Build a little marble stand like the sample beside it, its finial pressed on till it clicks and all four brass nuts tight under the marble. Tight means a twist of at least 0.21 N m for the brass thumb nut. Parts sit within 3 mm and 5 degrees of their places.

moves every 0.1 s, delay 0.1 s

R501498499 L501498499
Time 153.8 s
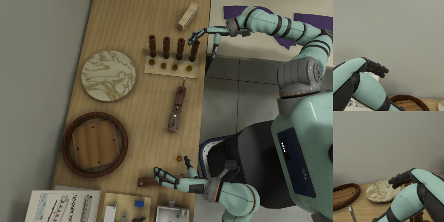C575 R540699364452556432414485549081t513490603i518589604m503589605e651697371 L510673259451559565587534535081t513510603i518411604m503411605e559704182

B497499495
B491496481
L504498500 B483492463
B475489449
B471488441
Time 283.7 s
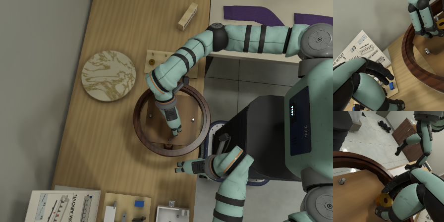C575 R512700292501600501529500404022t512522604i520556605m505557605e549680363 L526698259500600500599500514039t512486604i520435605m505435605e544662188

R497515485
R500512496
hold
Rt500508498i500497499m500494497
Rm500494498
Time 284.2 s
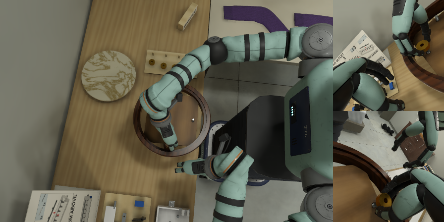C575 R510706282500600500534500406022t512522604i520556605m505557605e548681353 L526698258500600500599500514039t512486604i520435605m505435605e544662188

hold
hold
hold
R502499502
hold
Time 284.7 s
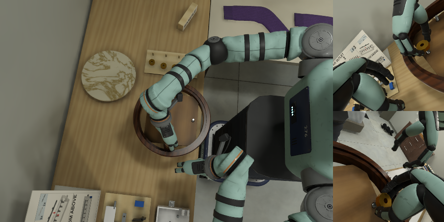C575 R510706282500600500534500406022t512521604i520556605m505557605e548681353 L526698258500600500599500514039t512486604i520435605m505435605e544662188

hold
hold
R501499501
R502501501
R502502501
R502502501
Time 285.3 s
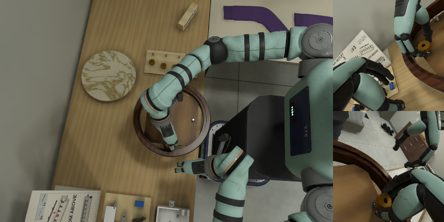C575 R510707283500600500534500406022t512521604i520556605m505557605e549682354 L526698258500600500599500514039t512486604i520435605m505435605e544662188

hold
hold
R501498501
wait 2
R501501501
R501503501
R502503501
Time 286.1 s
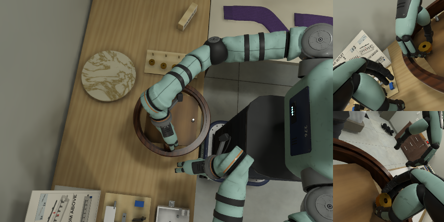C575 R510708283500600500534500406022t512521604i520556605m505557605e549682354 L526698258500600500599500514039t512486604i520435605m505435605e544662188

R502502501
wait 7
Rt500505499i500498500m500497499
Rt500499500i500499500m500499500
Ri500501500m500501500
Rt500498500i500502500m500502500
Rt500498500i500503500m500502500
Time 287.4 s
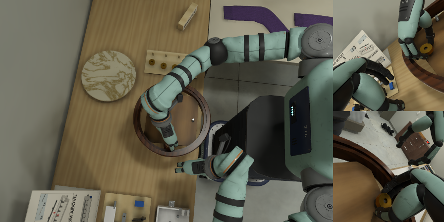C575 R510709283500600500534500406026t512520604i520557605m505558606e549683354 L526698258500600500599500514039t512486604i520435605m505435605e544662188

Rt500497500i500503500m500503500
Rt500494500i500506500m500507500
Ri500506500
Rt501496500
hold
hold
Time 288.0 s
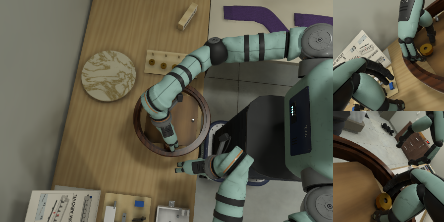C575 R510709283500600500534500406038t512514604i520564605m505564606e549683354 L526698258500600500599500514039t512486604i520435605m505435605e544662188

hold
R502491501
R502478501m500501499
R502475511500504500500e498491509
R503482530500510500500
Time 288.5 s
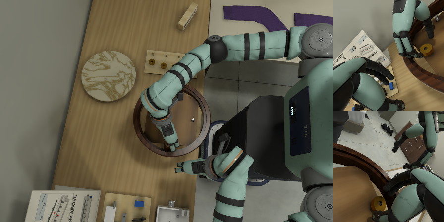C575 R510704283500600500533500406039t513513604i520565605m505566605e548681354 L526698258500600500599500514039t512486604i520435605m505435605e544662188

R505490543500515500500
R505494548500517500500
R505497548500517499500
R505498547500517499500
R505498547500517499500e522505538
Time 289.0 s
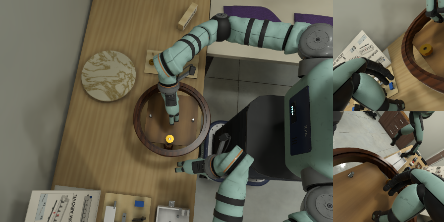C575 R512700307500600500504500400040t513513604i520565605m505566605e555682376 L526698259500600500599500514039t512486604i520435605m505435605e544662188

R505498547501517499500
R505498547501517500500
R504498547500517500500
R505498547500517499500
R505498546500517499500e528498526
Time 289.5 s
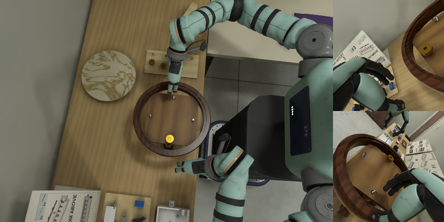C575 R514699334500600500470500404040t513513604i520565605m505566605e569683397 L526698259500600500599500514039t512486604i520435605m505435605e544662188

R504500546500517500500e529500523
R504505546501516500500e530500522
R505513543501515500500e530503518
R504523538501514500500e529510512
R504533531500512500500
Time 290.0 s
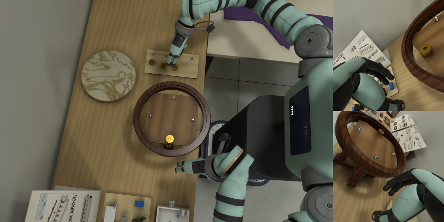C575 R517704359500600500442500418040t513513604i520565605m505566605e587683411 L526698259500600500599500514039t512486604i520435605m505435605e544662188

R503541522500508500500
R502545514501506500500
R501546511501505500500
R502547510501504500500
R502547510501504500500e511527488
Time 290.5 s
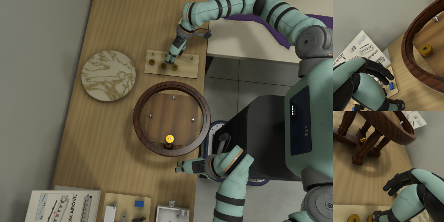C575 R517729370500600500432500427040t513513604i520565605m505566605e599695411 L526698259500600500599500514039t512486604i520435605m505435605e544662188

R502541509500503500500
R502533507500503500500
R502522504
R501509501501501501500
hold
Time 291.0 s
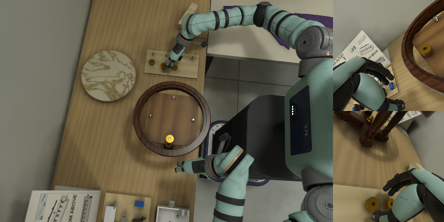C575 R518747374501600500428500431040t513513604i520565605m505566605e604705406 L526698259500600500599500514039t512486604i520435605m505435605e544662188

hold
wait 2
R501498499
R500498498
R500498498
hold
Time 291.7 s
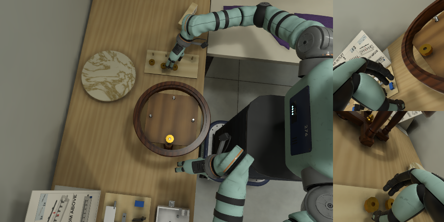C575 R518747373500600500428500431040t513513604i520565605m505566605e604706406 L526698259500600500599500514039t512486604i520435605m505435605e544662188

R501498499
hold
R501499499
R501505499
R502511499
R502512500
R501512500
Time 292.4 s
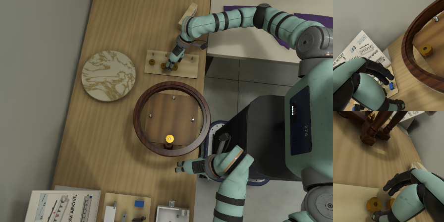C575 R518750373500600500428500431040t513513604i520565605m505566605e604707405 L526698259500600500599500514039t512486604i520435605m505435605e544662188

R501511499
R501510499
R501506499
hold
hold
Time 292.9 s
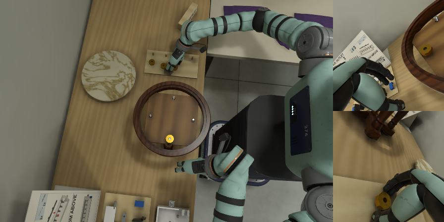C575 R518757373500600500428500431040t513513604i520565605m505566605e605710403 L526698259500600500599500514039t512486604i520435605m505435605e544662188

hold
R501498500t500505500i500495500m500495500
Rt500511500i500489500m500490500
Rt500512500i500488500m500489500
Rt500510500i500490500m500489500
Rt500499500i500499500m500501500
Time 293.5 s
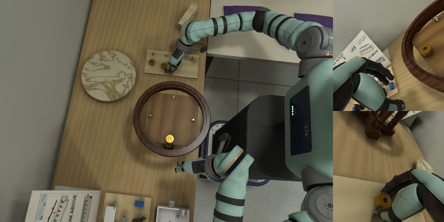C575 R518757373500600500428500431024t513521605i521557606m505557605e605709403 L526698259500600500599500514039t512486604i520435605m505435605e544662188

Rt500504499i499498499m500500499
Rt501511497i499496498m500498498
Rt501514496i499494498m500495498
R501492499500499500500
R501481499t501513496i499492498m500493498
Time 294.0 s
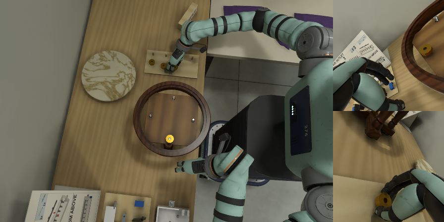C575 R518756373500600500428500431022t513522604i520556605m506557605e605709403 L526698259500600500599500514039t512486604i520435605m505435605e544662188

R500468499500495500500t502512497
R500456498500488500500
R500449498500483500500e483477510
R500447497500482500500
R500446497500482499500
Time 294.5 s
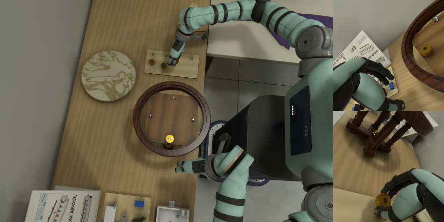C575 R518735372499600500443500418022t513522604i521555605m506556605e600701408 L526698259500600500599500514039t512486604i520435605m505435605e544662188

R500445497499481499500
R499446496499481500500
R498449492500481500500
R494455483500482499500
R490465471500482499500
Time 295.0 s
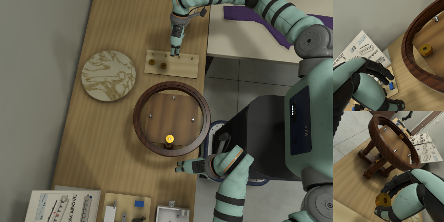C575 R517707369500600500475500403022t513522604i521555605m506556605e589684411 L526698259500600499599500514039t512486604i520435605m505435605e544662188

R487477460500484500500
R484489453500487500500
R483496450500488500500
R484498450499489500500e466503463
R484498450499489501500e468503460
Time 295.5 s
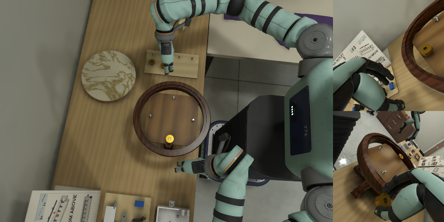C575 R508700346501600501503500400022t513522604i521555605m506556605e569678399 L526698259500600500599500514039t512486604i520435605m505435605e544662188

R484499450500489501500
R483500450500490501500
R483499450500490501500
R484499450499489501500
R484500451499489501500
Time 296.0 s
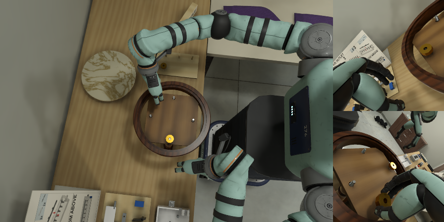C575 R498700318501600500524500403022t513522604i521555605m506556605e552676375 L526698259500600500599500514039t512486604i520435605m505435605e544662188

R488505462500492501500
R495514480
R499515493500499501500
hold
hold
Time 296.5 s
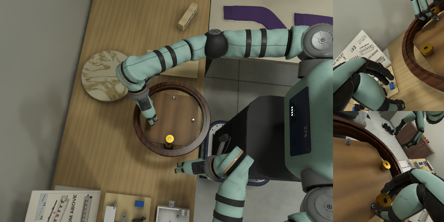C575 R493705304501600500534500406022t513522604i521555605m506556605e547673355 L526698258500600500599500514039t512486604i520435605m505435605e544662188

hold
R502499501500500501500
hold
hold
R501499501
R501501501
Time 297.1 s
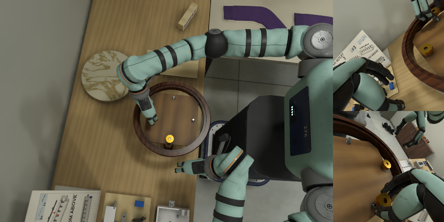C575 R493706304500600500534500406022t513522604i521555605m506556605e547674355 L526698258500600500599500514039t512486604i520435605m505435605e544662188

R501502501
R502502501
R502501500
hold
hold
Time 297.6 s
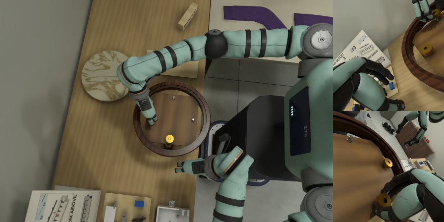C575 R493707304500600500534500406022t513522604i521555605m506556605e547674355 L526698258500600500599500514039t512486604i520435605m505435605e544662188

hold
hold
R502498501
R503498502
hold
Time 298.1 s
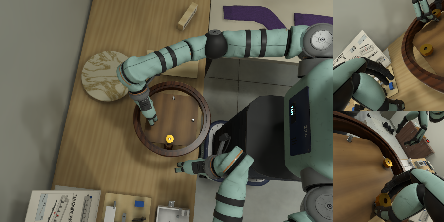C575 R493707304500600500534500406022t513522604i521555605m506556605e547674355 L526698258500600500599500514039t512486604i520435605m505435605e544662188

R502499501
hold
hold
R501501501
R501503501
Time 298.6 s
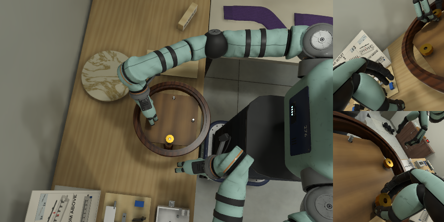C575 R493707304500600500534500406022t513522604i521555605m506556605e547675356 L526698258500600500599500514039t512486604i520435605m505435605e544662188

R502503500
R502502500
hold
hold
Rt500510498i499495499m499496499
Rt500503500i500498500m500498500
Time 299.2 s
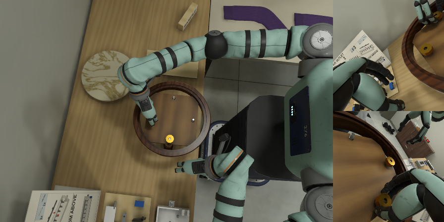C575 R493709304500600500534500406023t513521605i521556605m506557605e547676355 L526698258500600500599500514039t512486604i520435605m505435605e544662188

R502498501t500499500i500501500m500501500
Rt500499500i500501500
Rt500498500i500502500m500502500
Rt500498500i500503500m500503500
Rt500495500i500507500m500506500
Rt500494500i500508500m500506500
Ri499506500m500505500
hold
Rt500499500
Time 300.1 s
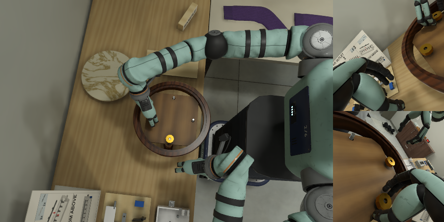C575 R493709304500600500534500406038t513514605i521565606m506564605e547676355 L526698258500600500599500514039t512486604i520435605m505435605e544662188

hold
R502496501
R502484502
R502472505500502500500
R504477519499509500500
R507487533499515500500
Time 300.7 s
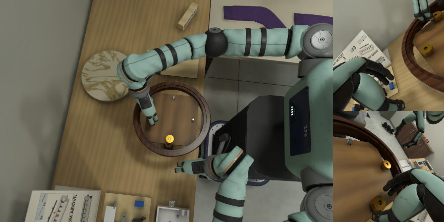C575 R493703305500600501533501406040t513513605i520565605m506565605e547673357 L526698258500600500599500514039t512486604i520435605m505435605e544662188

R509494540500518500500
R509498541500519499500
R508498540499518499500
R507498539500518500500
R508498539500518499500
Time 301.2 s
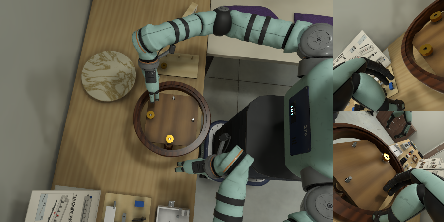C575 R497700326500600500500500400040t513513605i520565605m506565605e555678381 L526698259500600500599500514039t512486604i520435605m505435605e544662188

R508499539500518499500
R507503539500518500500
R507508539500518500500
R508517538500518499500
R508526536500517500500e527518517
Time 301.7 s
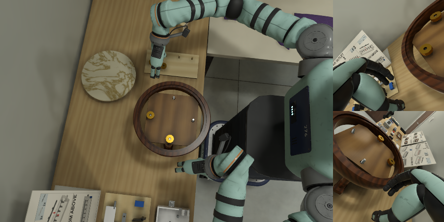C575 R500702348500600500465500406040t513513605i520565605m506565605e569680398 L526698259500600500599500514039t512486604i520435605m505435605e544662188

R506536532500514500500
R505543526500512500500
R505546522500511500500
R505547521500510500500
R504547521501510500500
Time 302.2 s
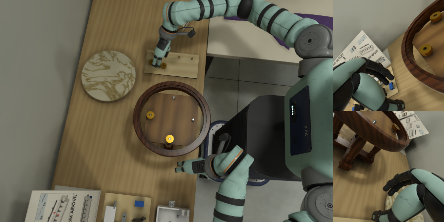C575 R503723365500600499441499419040t513513605i520565605m506565605e584692405 L526698259500600500599500514039t512486604i520435605m505435605e544662188

R504545519501510500500
R504538516501508500500
R504530513500506501500
R503516507500504501500
hold
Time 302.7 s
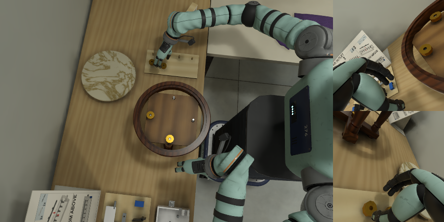C575 R505747375500600499429499430040t513513605i520565605m506565605e592702403 L526698259500600500599500514039t512486604i520435605m505435605e544662188

hold
hold
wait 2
R500498499
hold
R500498499
